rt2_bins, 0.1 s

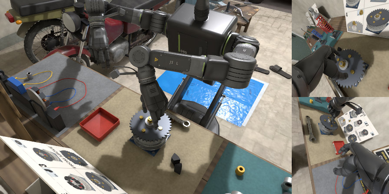R 474 -231 190, 0 0 -100, 71 70 0, 57, tips 15 11 124, 24 83 126, 6 83 125, -10 40 66, -21 39 60. L 578 75 127, 0 0 -100, -48 -88 0, 47, tips 15 -4 124, 15 -89 125, 6 -43 74, -10 -41 65, -21 -39 60. Base. Camera 976 347 713, -57 -42 -70, -59 81 0

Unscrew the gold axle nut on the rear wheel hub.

0 128 128 128 128 128 128 102 128 128 128 128 128 128 128 128 128 128 128 128 128 128 128 128 128 128 128 128 101 131 128 128 128 128 128 128 128 128 128 128 128 128 128 128 128 128 128 128
